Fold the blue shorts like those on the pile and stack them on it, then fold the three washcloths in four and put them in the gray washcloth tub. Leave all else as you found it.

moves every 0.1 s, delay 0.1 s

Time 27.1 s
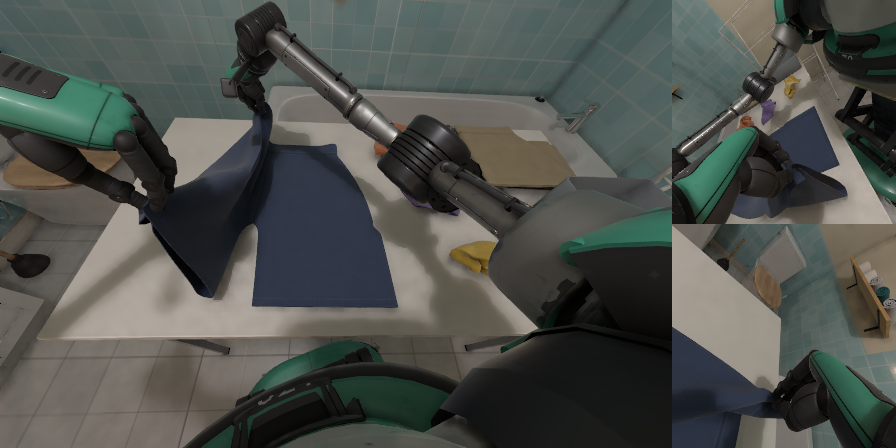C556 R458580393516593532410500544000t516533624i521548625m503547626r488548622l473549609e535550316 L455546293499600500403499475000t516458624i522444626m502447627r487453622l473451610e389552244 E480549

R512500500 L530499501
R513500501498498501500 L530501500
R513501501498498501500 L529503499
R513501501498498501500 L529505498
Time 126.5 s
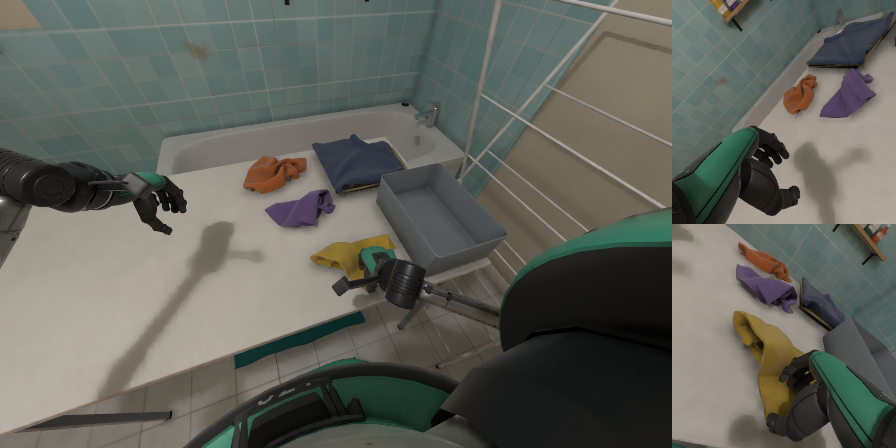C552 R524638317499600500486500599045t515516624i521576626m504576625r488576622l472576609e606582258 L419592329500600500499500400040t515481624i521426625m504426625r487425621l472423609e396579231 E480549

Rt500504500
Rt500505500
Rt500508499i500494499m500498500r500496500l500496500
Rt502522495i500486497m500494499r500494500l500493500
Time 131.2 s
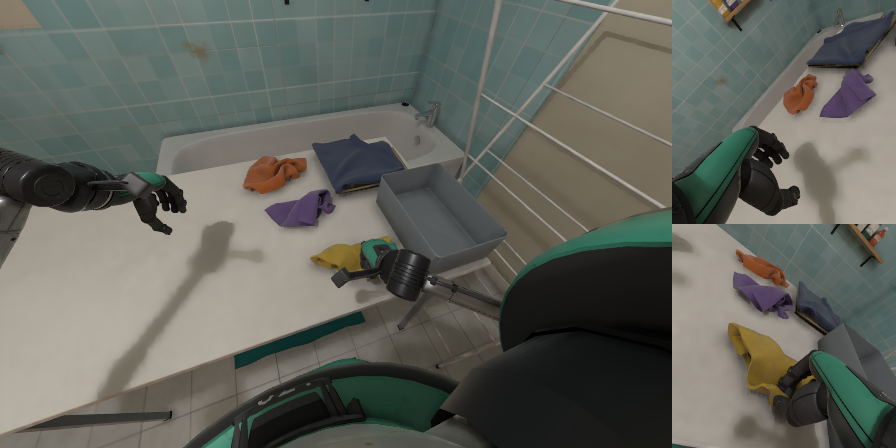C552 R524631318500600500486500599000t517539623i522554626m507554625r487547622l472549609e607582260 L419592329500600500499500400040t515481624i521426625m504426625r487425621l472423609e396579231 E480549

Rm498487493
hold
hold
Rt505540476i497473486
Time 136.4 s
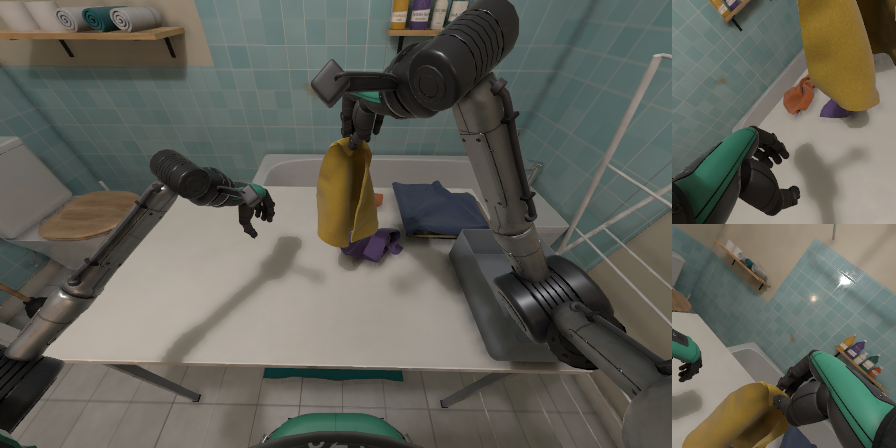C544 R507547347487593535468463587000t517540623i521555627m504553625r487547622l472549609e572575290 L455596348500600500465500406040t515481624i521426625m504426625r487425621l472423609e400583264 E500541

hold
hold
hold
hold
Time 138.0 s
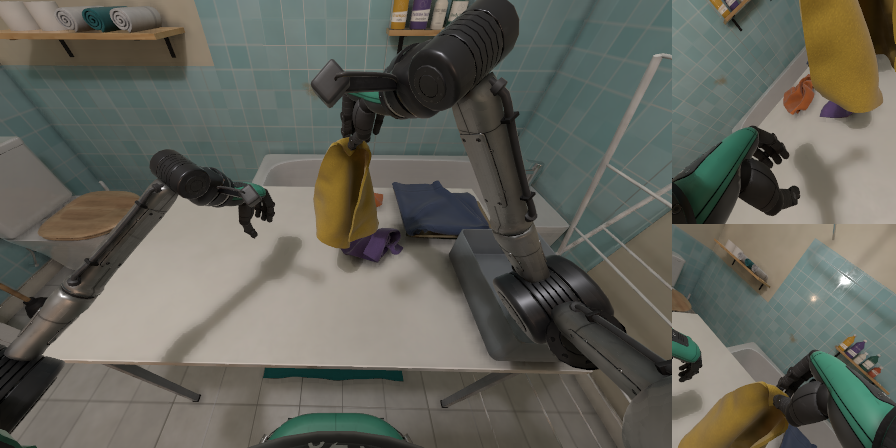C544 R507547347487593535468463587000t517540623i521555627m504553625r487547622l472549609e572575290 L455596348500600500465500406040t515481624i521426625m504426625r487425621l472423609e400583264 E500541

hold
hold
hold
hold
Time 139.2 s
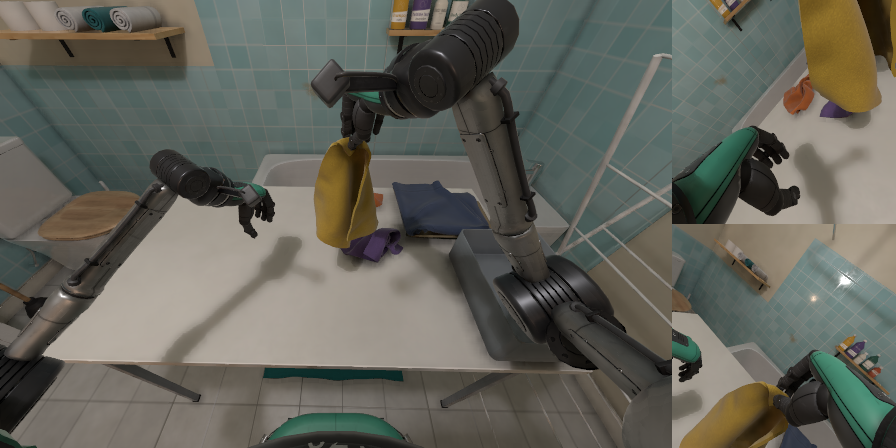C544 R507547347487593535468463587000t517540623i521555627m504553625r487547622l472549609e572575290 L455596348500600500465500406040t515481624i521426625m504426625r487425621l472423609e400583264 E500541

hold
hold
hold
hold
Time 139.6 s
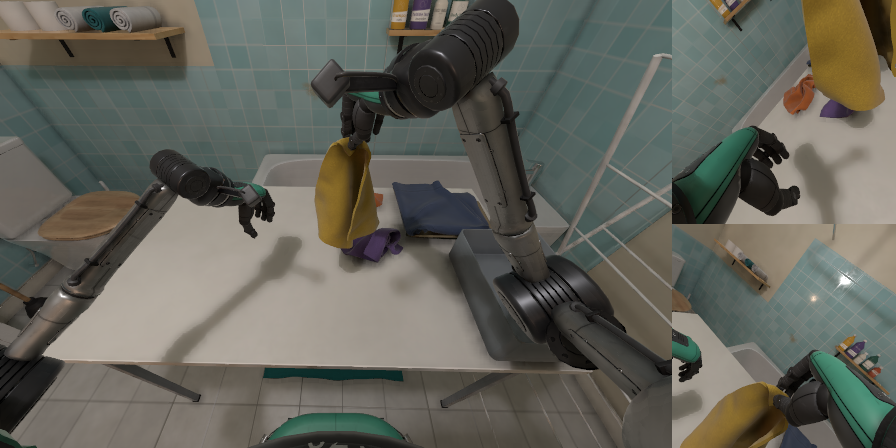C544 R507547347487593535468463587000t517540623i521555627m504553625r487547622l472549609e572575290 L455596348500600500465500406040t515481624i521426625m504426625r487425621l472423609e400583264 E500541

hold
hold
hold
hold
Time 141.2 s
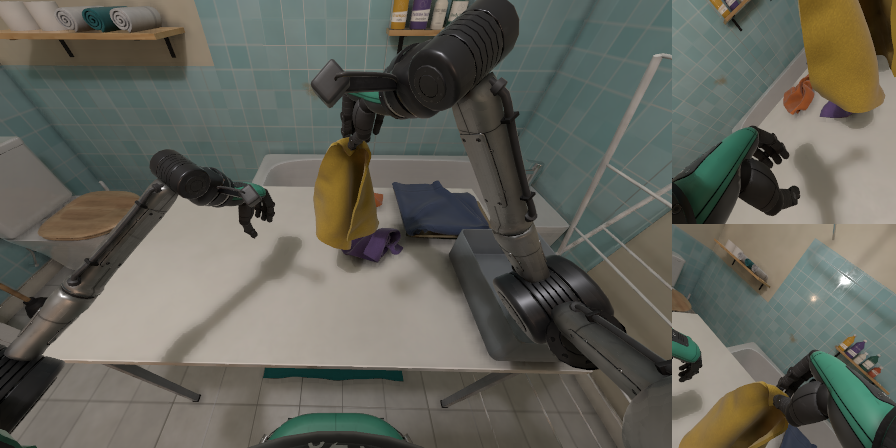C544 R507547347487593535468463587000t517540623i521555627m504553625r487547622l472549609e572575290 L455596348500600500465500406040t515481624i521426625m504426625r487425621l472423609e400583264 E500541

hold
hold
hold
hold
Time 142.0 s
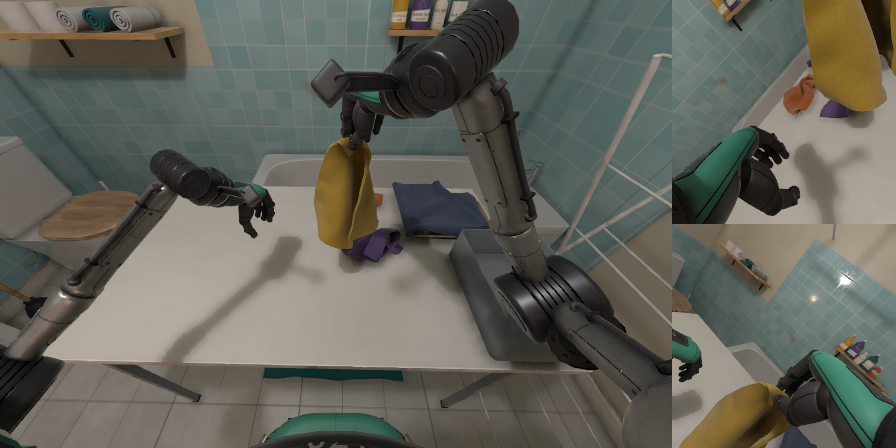C544 R507547347487593535468463587000t517540623i521555627m504553625r487547622l472549609e572575290 L455596348500600500465500406040t515481624i521426625m504426625r487425621l472423609e400583264 E500541

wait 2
R500499500500497500500 L500499499499500498500t500502500i500498500m500498500r500498500l500498500
R501499500500493500500 L500498498498500495500
R501499501499489499500 L499497498497500493500
R501499501499486499500t504539477 L499496497497500491500
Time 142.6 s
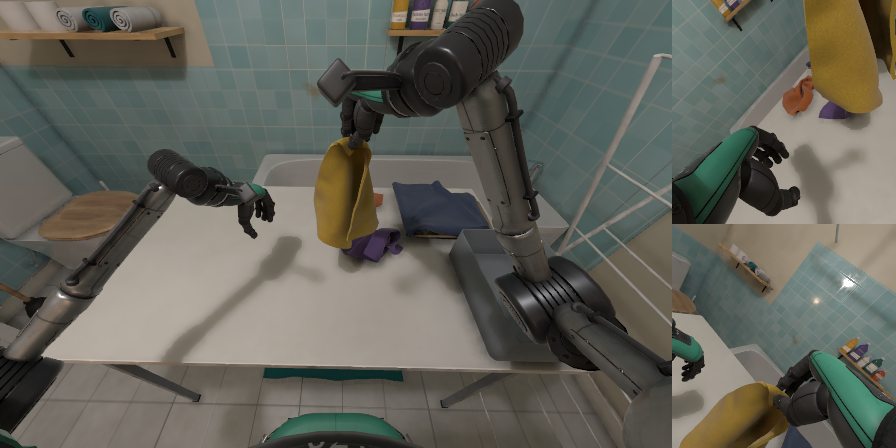C544 R507547347485593534462463585000t517540623i521555627m504553625r487547622l472549609e573576290 L455596348505600498465500406043t515482624i521424625m504424625r487423621l472422609e400583263 E500541

R501499501500485499500 L500496496496500490500
R502499500500485500500 L500496496496500490500
R502499500499484500500 L500496496496500490500
R501499501499484500500 L500496496496499490500
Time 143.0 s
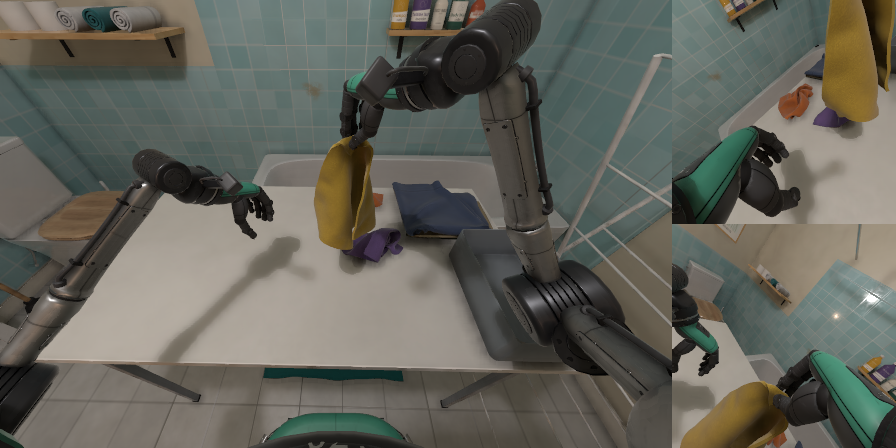C544 R507546347479593529444464575000t517540623i521555627m504553625r487547622l472549609e576576289 L456594346519598493465500406044t515482624i521424625m504424625r487423621l472422609e399584261 E500541

R501499501499485499500 L500495497496499489500
R501499501499485499500i497471486 L501496497496500489500
R501499501500485500500 L501496496496500490500
R501500501500485500500t504539477 L501495496496499490500
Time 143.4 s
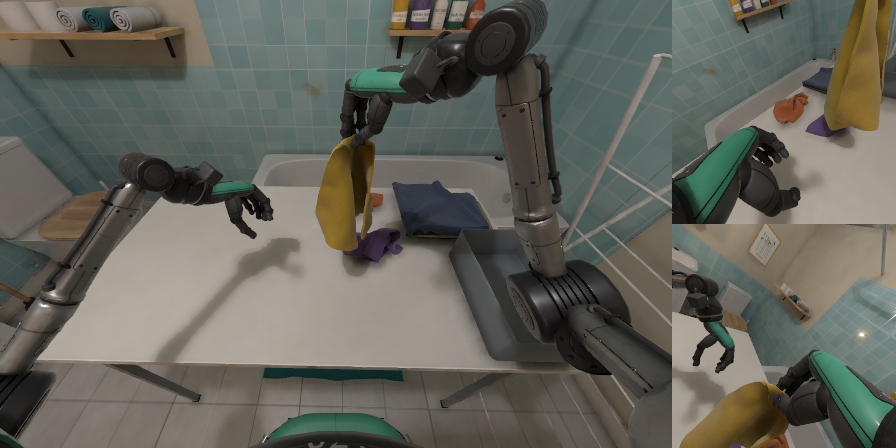C544 R507546347474594522428466561000t518540623i521555627m504553625r487547622l472549609e576575290 L456592344534593488466500406044t515482624i521424625m504424625r487423621l472422609e400586259 E500541

R501500501499485499500t504540476m501487493 L502495495497498490500
R501500501499484499500 L502495496497498490500
R501499501500484499500 L502495496497497490500
R501499501500485500500i497470485m503488494 L503495496497497490500
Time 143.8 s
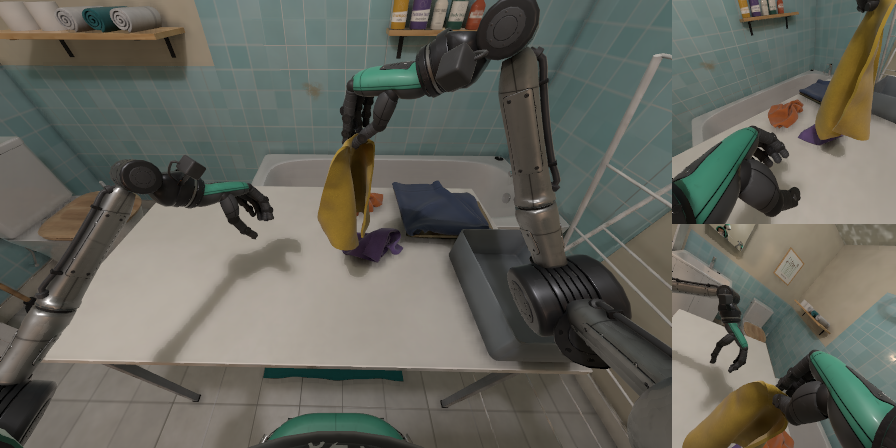C544 R507546347471594516417467545000t518540623i522555627m502551625r487547622l472549609e576573291 L458590342546587485468501405044t515482624i521424625m504424625r487423621l472422609e400587257 E500541

R501500501500485499500 L504495495497497490500
R501500501500485499500 L505495496497497490500
R501499501499485499500i497469485 L506495496497497490500
R501499501499485499500t503540476 L506494496497496490500
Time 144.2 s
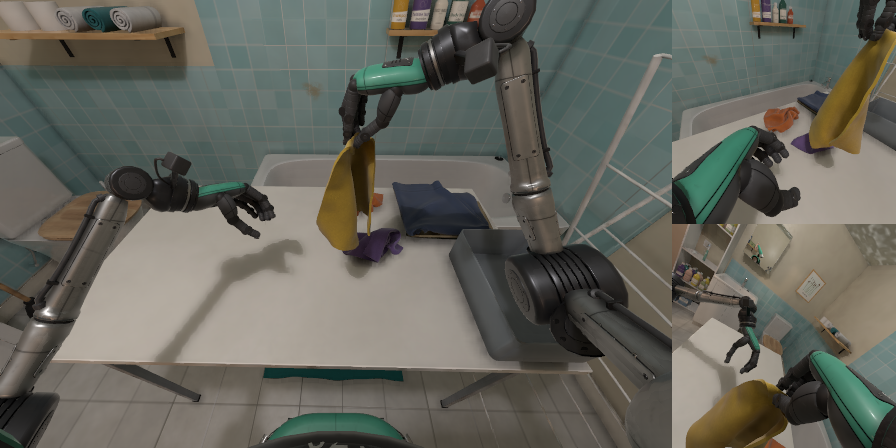C544 R508546348469595509409468525000t518541623i521556627m502550625r487547622l472549609e574570293 L460588341560579484472501404044t515482624i521424625m504424625r487423621l472422609e402590253 E500541

R501500501500485499500 L506494496497496490500
R501500501500485499500 L506494496497497491500
R501500501500488499500 L505495496497498493500
R501499501500491500500 L504496497498498494500
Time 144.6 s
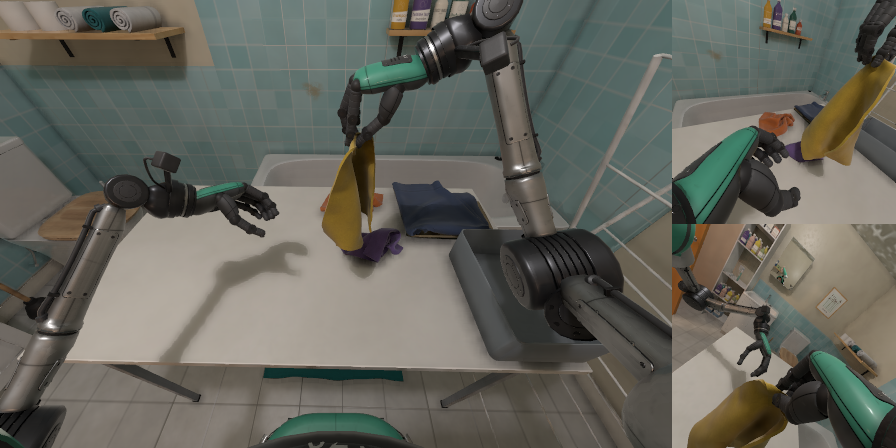C544 R508546348469595501405469504000t519541624i521556627m502550625r487547622l472549609e571565296 L463585339571568484478501403044t515482624i521424625m504424625r487423621l472422609e404593250 E500541

hold
R500499500
R500500500500500499500
hold
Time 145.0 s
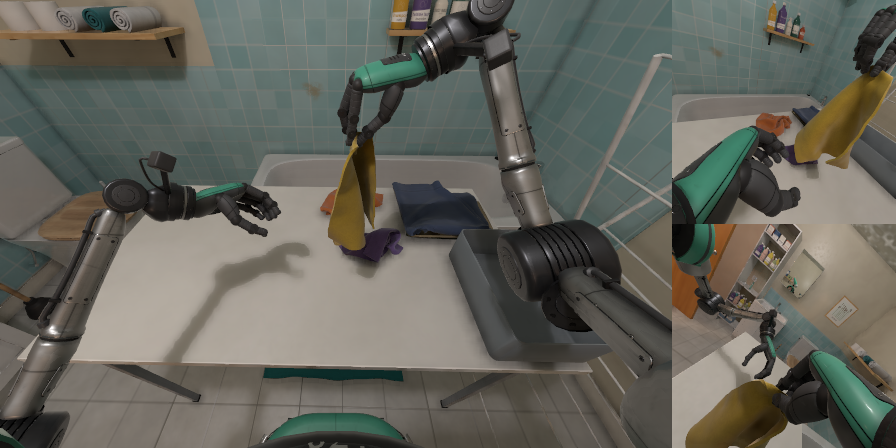C544 R509546348469595499405469497000t519541624i521556627m502550624r487547622l472549609e570563297 L464584338575564484479500402044t515482624i521424625m504424625r487423621l472422609e405594249 E500541

hold
hold
hold
hold
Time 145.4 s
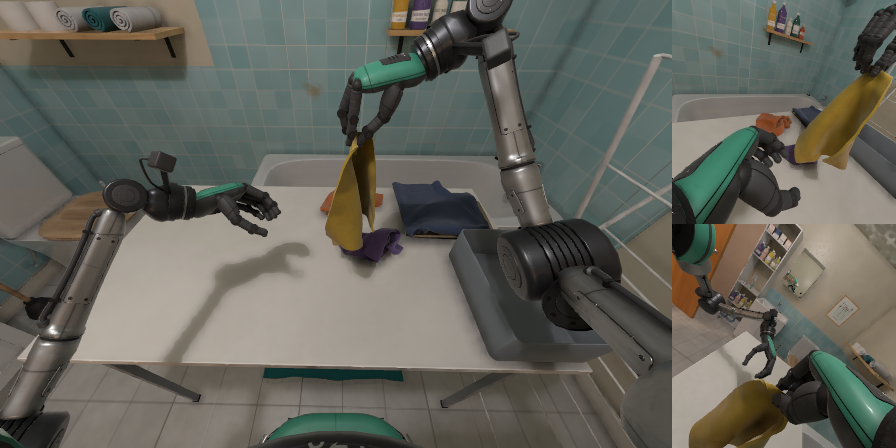C544 R509546348470595499405470497000t519541624i521556627m502550624r487547622l472549609e570563297 L464584338575564484479500402044t515482624i521424625m504424625r487423621l472422609e405594249 E500541

hold
hold
hold
hold
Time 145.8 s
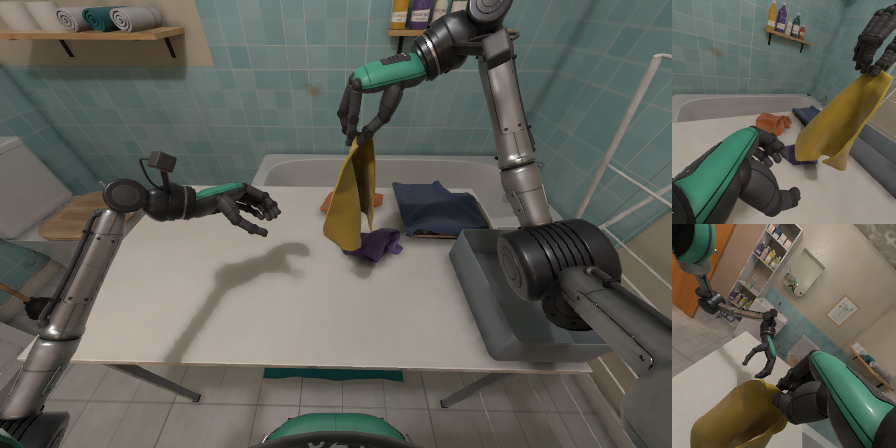C544 R509546348470595499405470497000t519541624i521556627m502550624r487547622l472549609e570563297 L464584338575564484479500402044t515482624i521424625m504424625r487423621l472422609e405594249 E500541

hold
hold
hold
hold
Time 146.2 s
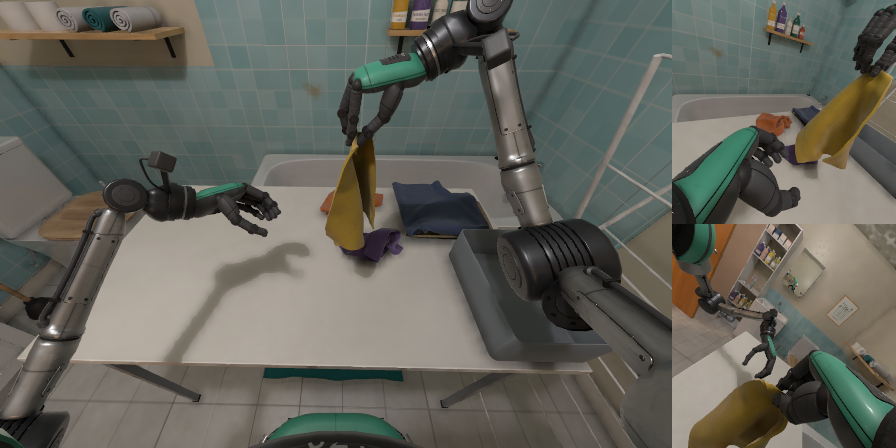C544 R509546348470595499405470497000t519541624i521556627m502550624r487547622l472549609e570563297 L464584338575564484479500402044t515482624i521424625m504424625r487423621l472422609e405594249 E500541

hold
hold
hold
hold
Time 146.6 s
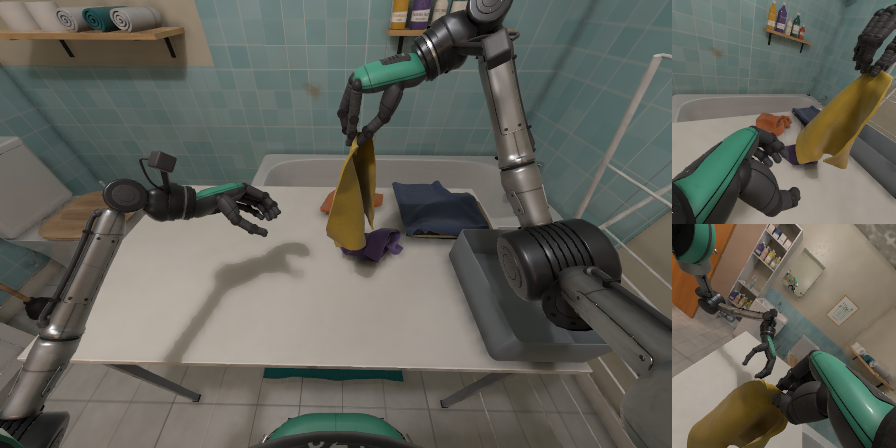C544 R509546348470595499405470497000t519541624i521556627m502550624r487547622l472549609e570563297 L464584338575564484479500402044t515482624i521424625m504424625r487423621l472422609e405594249 E500541

hold
hold
hold
hold
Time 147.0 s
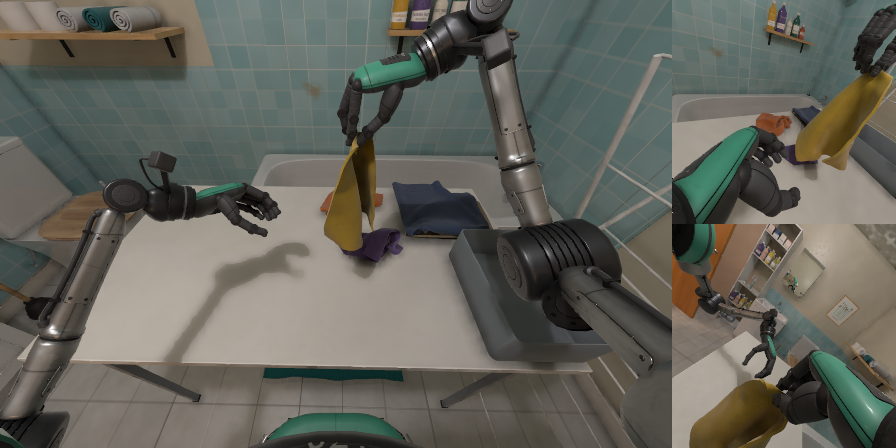C544 R509546348470595499405470497000t519541624i521556627m502550624r487547622l472549609e570563297 L464584338575564484479500402044t515482624i521424625m504424625r487423621l472422609e405594249 E500541

hold
hold
hold
hold
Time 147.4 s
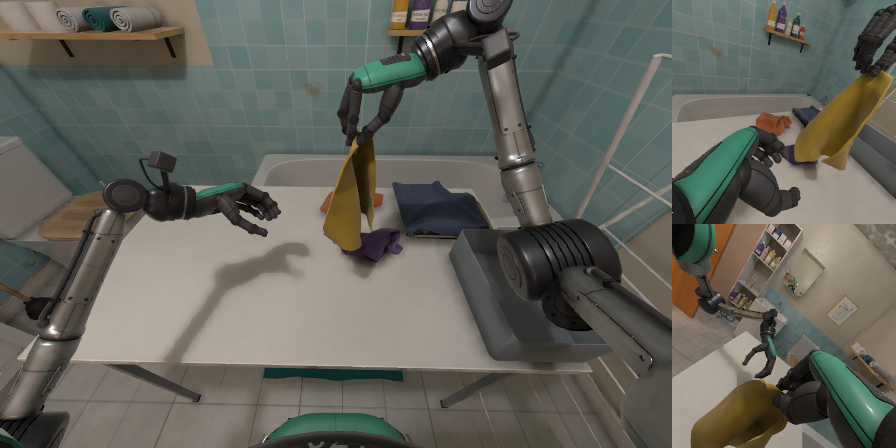C544 R509546348470595499405470497000t519541624i521556627m502550624r487547622l472549609e570563297 L464584338575564484479500402044t515482624i521424625m504424625r487423621l472422609e405594249 E500541

hold
hold
hold
hold
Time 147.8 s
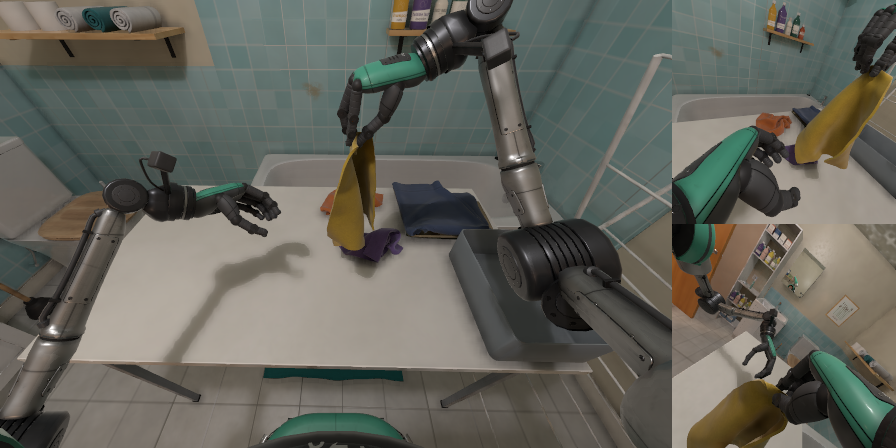C544 R509546348470595499405470497000t519541624i521556627m502550624r487547622l472549609e570563297 L464584338575564484479500402044t515482624i521424625m504424625r487423621l472422609e405594249 E500541

hold
hold
hold
hold
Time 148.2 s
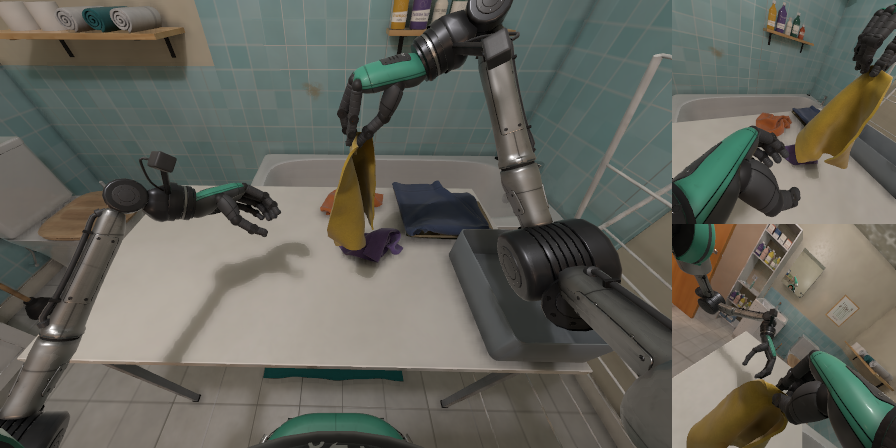C544 R509546348470595499405470497000t519541624i521556627m502550624r487547622l472549609e570563297 L464584338575564484479500402044t515482624i521424625m504424625r487423621l472422609e405594249 E500541

hold
hold
hold
hold
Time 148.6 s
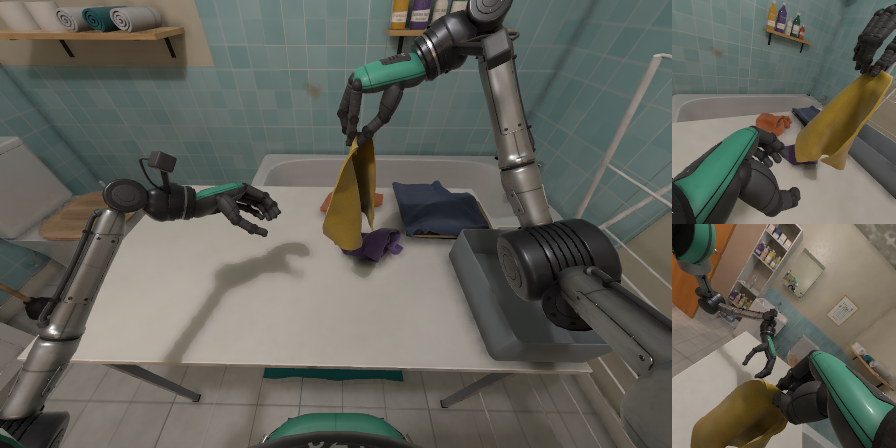C544 R509546348470595499405470497000t519541624i521556627m502550624r487547622l472549609e570563297 L464584338575564484479500402044t515482624i521424625m504424625r487423621l472422609e405594249 E500541

hold
hold
hold
hold
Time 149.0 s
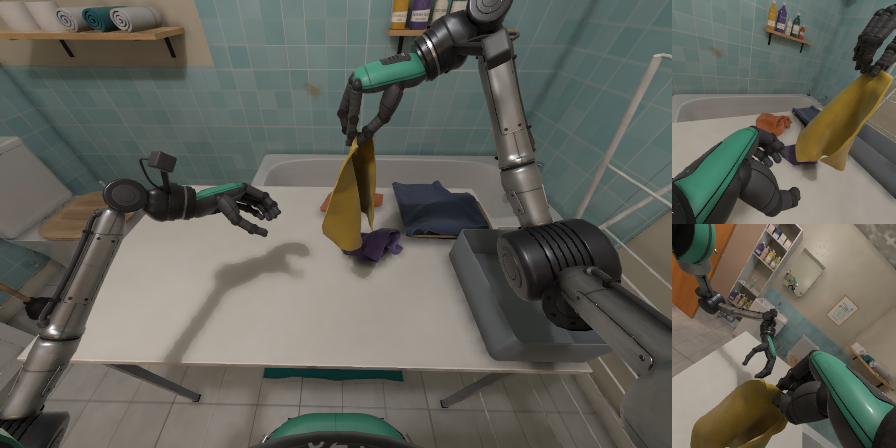C544 R509546348470595499405470497000t519541624i521556627m502550624r487547622l472549609e570563297 L464584338575564484479500402044t515482624i521424625m504424625r487423621l472422609e405594249 E500541

hold
hold
hold
hold
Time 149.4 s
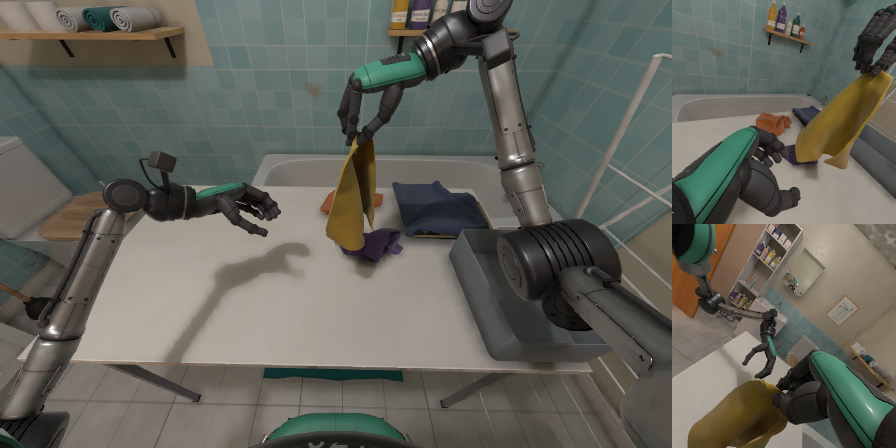C544 R509546348470595499405470497000t519541624i521556627m502550624r487547622l472549609e570563297 L464584338575564484479500402044t515482624i521424625m504424625r487423621l472422609e405594249 E500541

hold
hold
hold
hold
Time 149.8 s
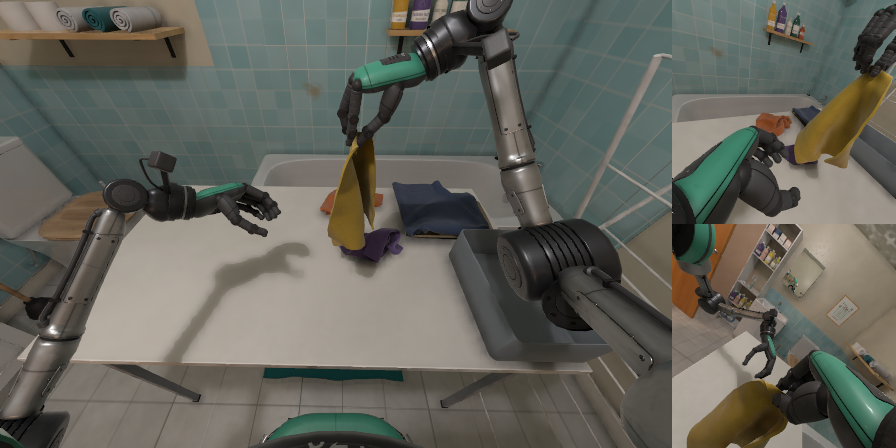C544 R509546348470595499405470497000t519541624i521556627m502550624r487547622l472549609e570563297 L464584338575564484479500402044t515482624i521424625m504424625r487423621l472422609e405594249 E500541

hold
hold
hold
hold
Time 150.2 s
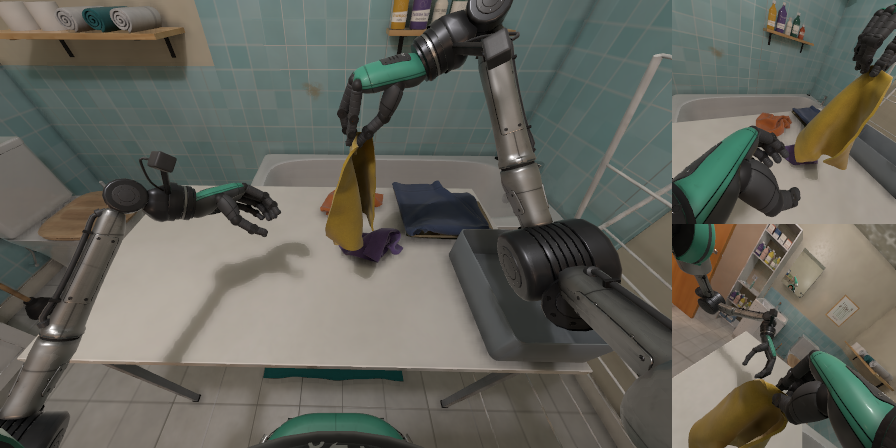C544 R509546348470595499405470497000t519541624i521556627m502550624r487547622l472549609e570563297 L464584338575564484479500402044t515482624i521424625m504424625r487423621l472422609e405594249 E500541

hold
hold
hold
hold
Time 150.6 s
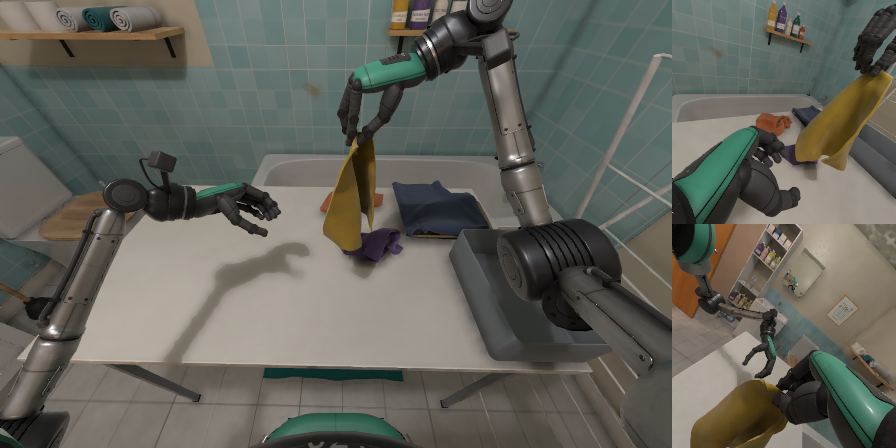C544 R509546348470595499405470497000t519541624i521556627m502550624r487547622l472549609e570563297 L464584338575564484479500402044t515482624i521424625m504424625r487423621l472422609e405594249 E500541

hold
hold
hold
hold
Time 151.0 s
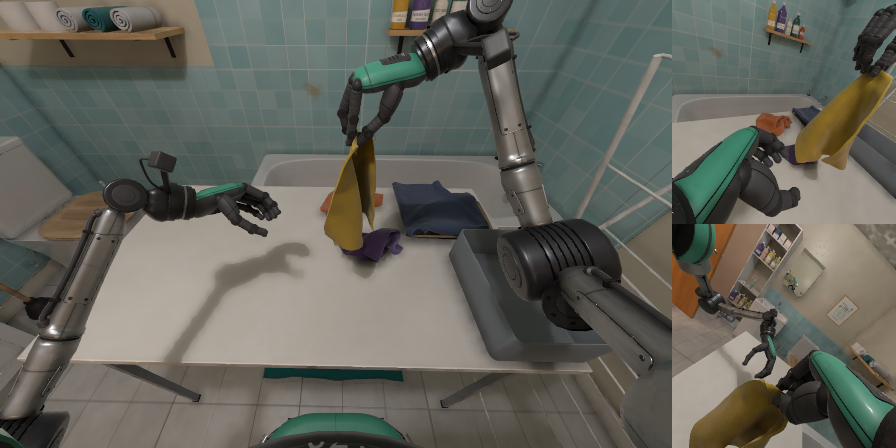C544 R509546348470595499405470497000t519541624i521556627m502550624r487547622l472549609e570563297 L464584338575564484479500402044t515482624i521424625m504424625r487423621l472422609e405594249 E500541

hold
hold
hold
hold
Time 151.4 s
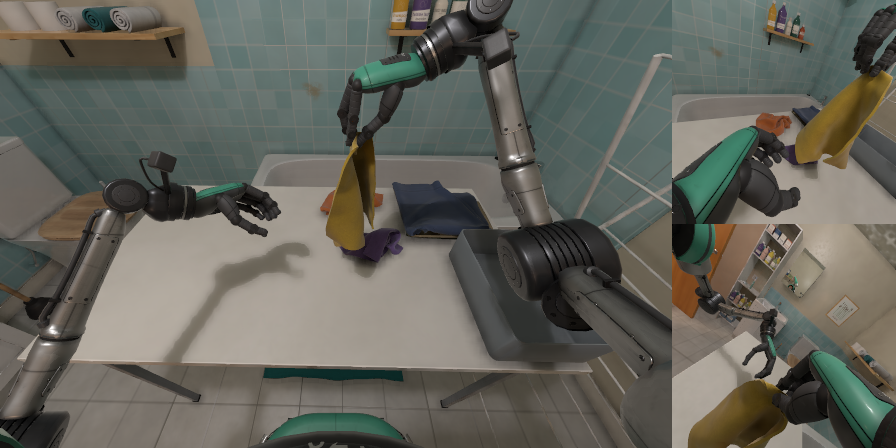C544 R509546348470595499405470497000t519541624i521556627m502550624r487547622l472549609e570563297 L464584338575564484479500402044t515482624i521424625m504424625r487423621l472422609e405594249 E500541

hold
hold
hold
hold
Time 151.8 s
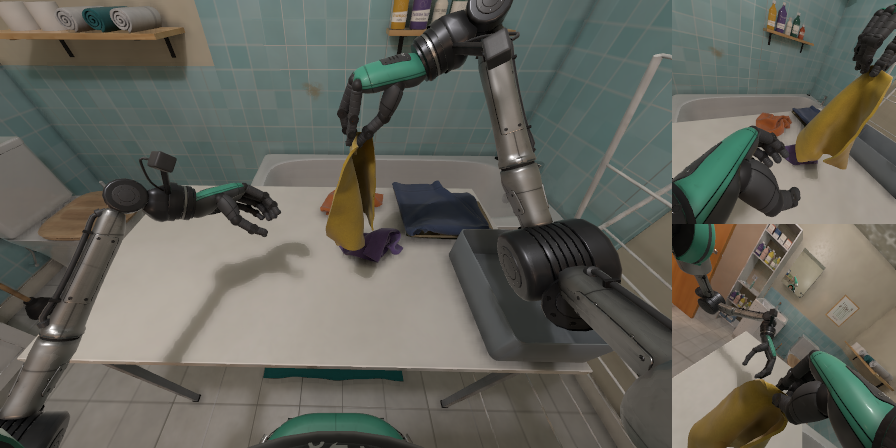C544 R509546348470595499405470497000t519541624i521556627m502550624r487547622l472549609e570563297 L464584338575564484479500402044t515482624i521424625m504424625r487423621l472422609e405594249 E500541

hold
hold
hold
hold
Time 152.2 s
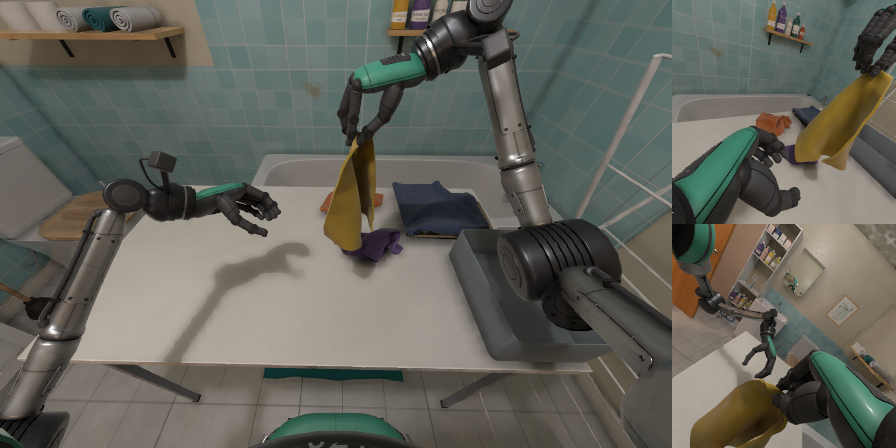C544 R509546348470595499405470497000t519541624i521556627m502550624r487547622l472549609e570563297 L464584338575564484479500402044t515482624i521424625m504424625r487423621l472422609e405594249 E500541

hold
hold
hold
hold
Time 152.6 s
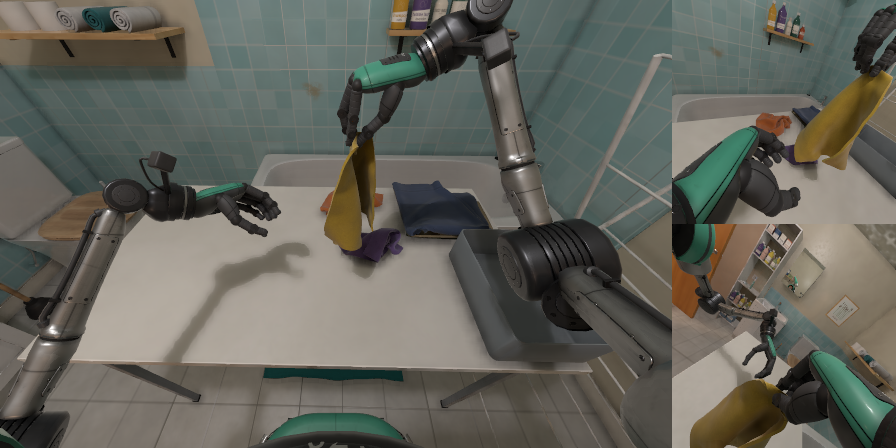C544 R509546348470595499405470497000t519541624i521556627m502550624r487547622l472549609e570563297 L464584338575564484479500402044t515482624i521424625m504424625r487423621l472422609e405594249 E500541

hold
hold
hold
hold
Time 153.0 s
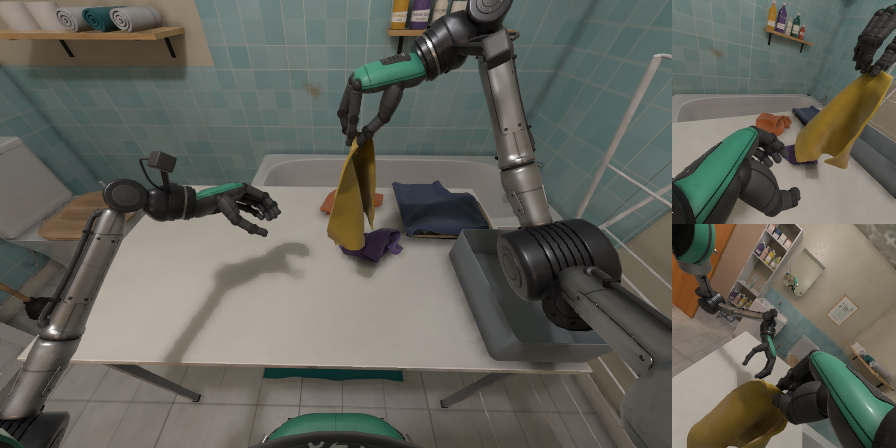C544 R509546348470595499405470497000t519541624i521556627m502550624r487547622l472549609e570563297 L464584338575564484479500402044t515482624i521424625m504424625r487423621l472422609e405594249 E500541

hold
hold
hold
hold
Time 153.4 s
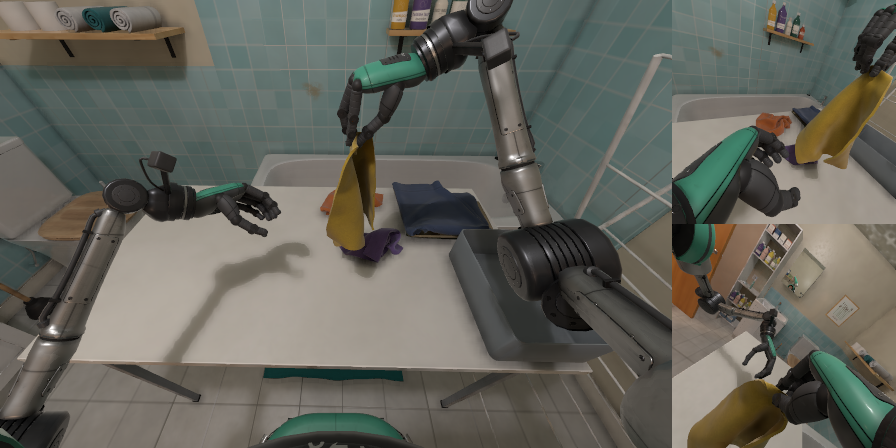C544 R509546348470595499405470497000t519541624i521556627m502550624r487547622l472549609e570563297 L464584338575564484479500402044t515482624i521424625m504424625r487423621l472422609e405594249 E500541

hold
hold
hold
hold
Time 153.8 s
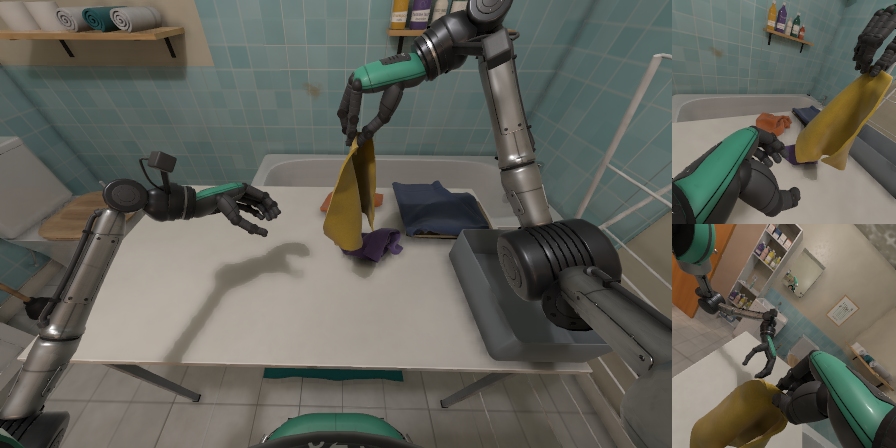C544 R509546348470595499405470497000t519541624i521556627m502550624r487547622l472549609e570563297 L464584338575564484479500402044t515482624i521424625m504424625r487423621l472422609e405594249 E500541

hold
hold
L505499502500502500500
L509499504500504500500
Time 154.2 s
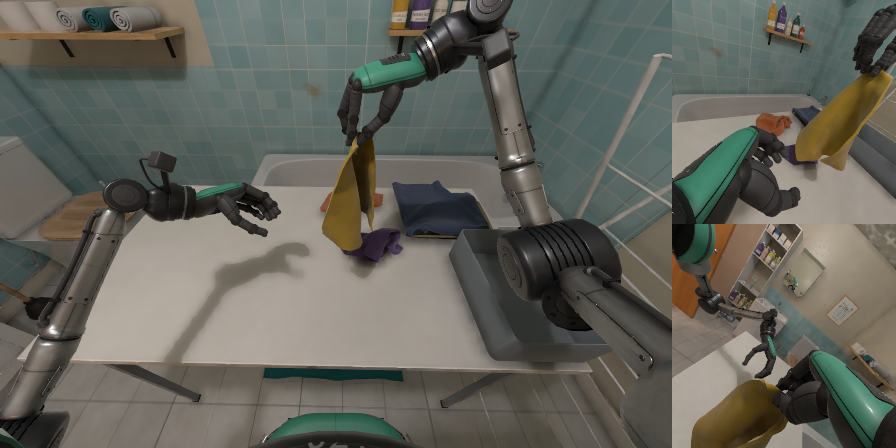C544 R509546348470595499405470497000t519541624i521556627m502550624r487547622l472549609e570563297 L465584339575564483478500402044t515482624i521424625m504424625r487423621l472422609e405594250 E500541

L513499506500505500500
L517499507500506500500
L518498507500507500500
L517498506500508500500
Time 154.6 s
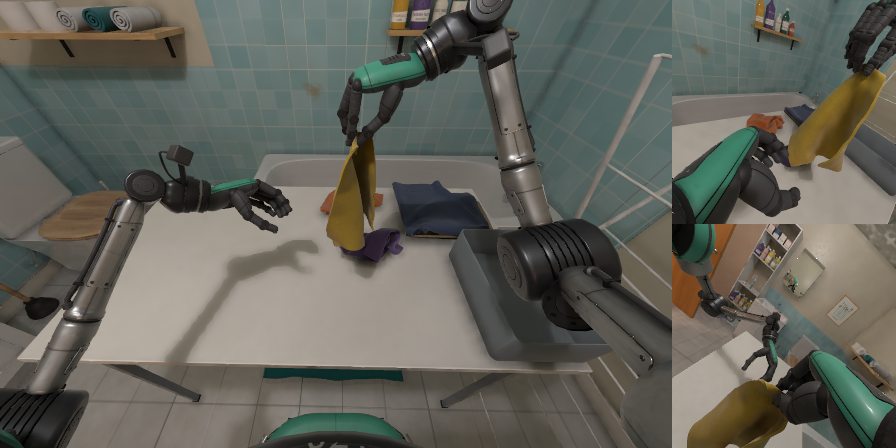C544 R509546348470595499405470497000t519541624i521556627m502550624r487547622l472549609e570563297 L471584341573564476469500405044t515482624i521424625m504424625r487423621l472422609e408593257 E500541

R500499499 L517498505501508500500
L517499504500507500500
L516499504500507500500
L516499504500507499500
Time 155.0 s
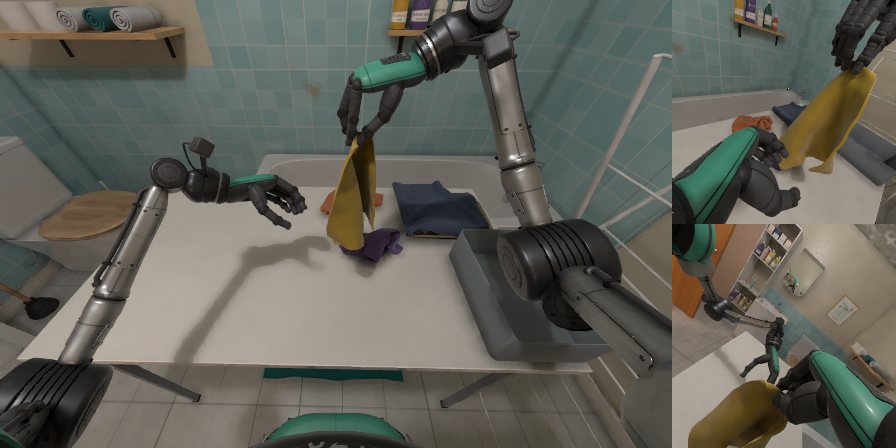C544 R509546348470595499405470497000t519541624i521556627m502550624r487547622l472549609e570563297 L477583343570564469460500408044t515482624i521424625m504424625r487423621l472422609e411592263 E500541

L515500504500507500500
L515500503500507500500
L514500502501505500500
L514501499
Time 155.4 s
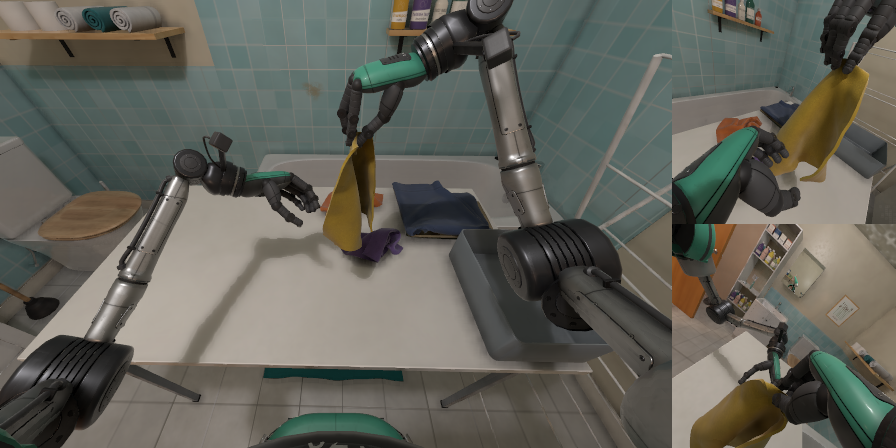C544 R509546348470595499405470497000t519541624i521556627m502550624r487547622l472549609e570563297 L484583344567564462450500413044t515482624i521424625m504424625r487423621l472422609e415590269 E500541

L513503497
L513504494
L513506492
L514507490
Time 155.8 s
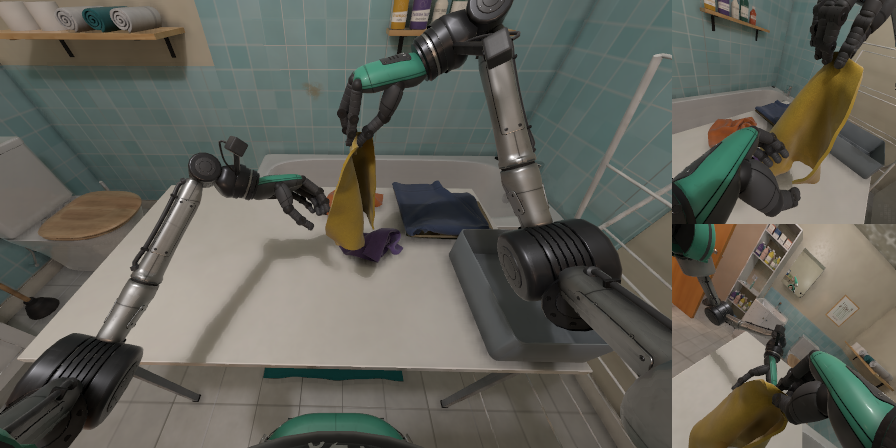C544 R509546348470595499405470497000t519541624i521556627m502550624r487547622l472549609e570563297 L490585343566564462450500414044t515482624i521424625m504424625r487423621l472422609e418591270 E500541

L514508489
L513509488
L509508489
L507505492
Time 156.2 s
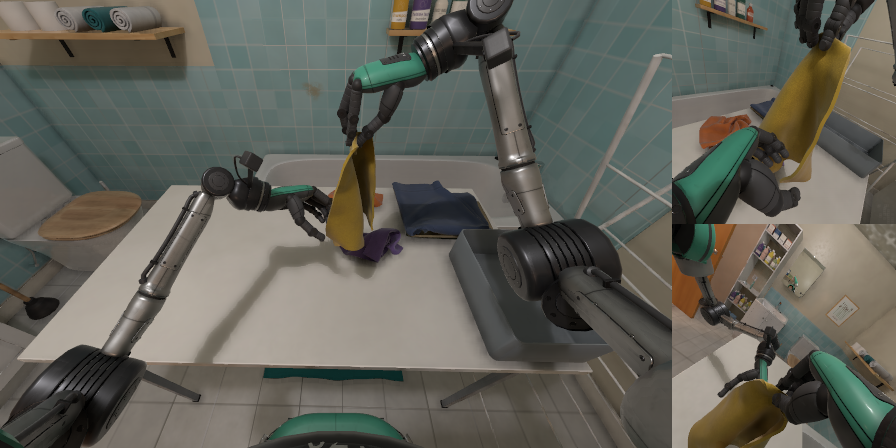C544 R509546348470595499405470497000t519541624i521556627m502550624r487547622l472549609e570563297 L495589338566564462450500414044t515482624i521424625m504424625r487423621l472422609e419594266 E500541

L503502496
hold
L500500500
hold
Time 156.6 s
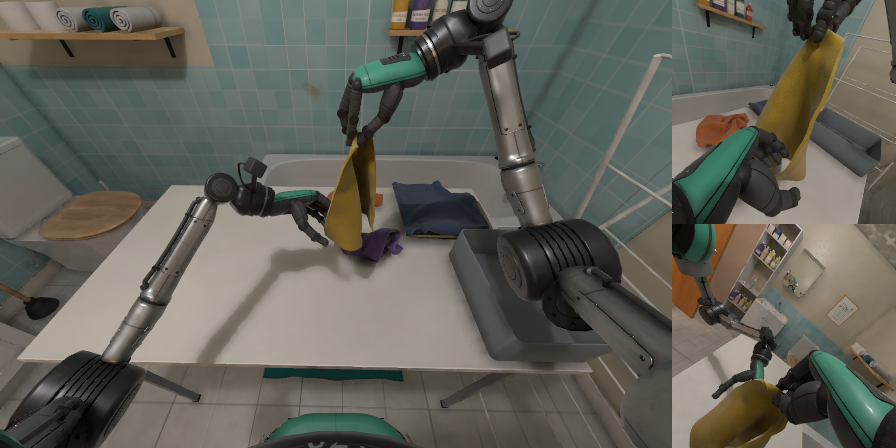C544 R509546348470595499405470497000t519541624i521556627m502550624r487547622l472549609e570563297 L496590337566564462450500413044t515482624i521424625m504424625r487423621l472422609e419595265 E500541

hold
hold
hold
hold
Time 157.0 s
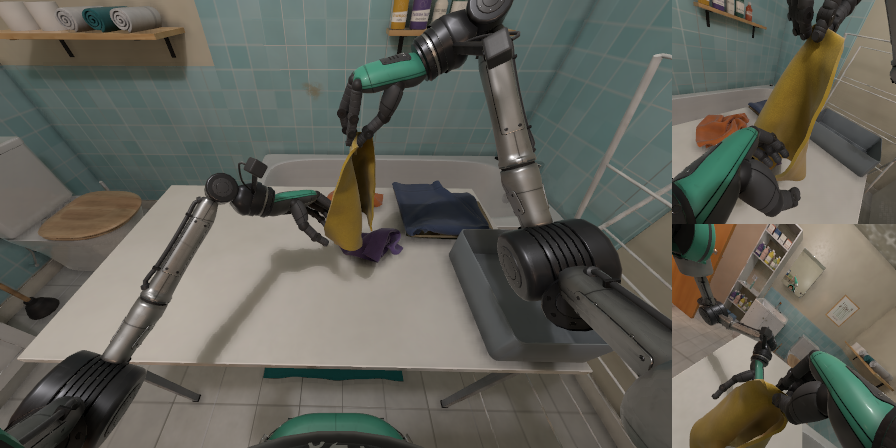C544 R509546348470595499405470497000t519541624i521556627m502550624r487547622l472549609e570563297 L497590337566564462450500413044t515482624i521424625m504424625r487423621l472422609e419595265 E500541

hold
hold
hold
hold
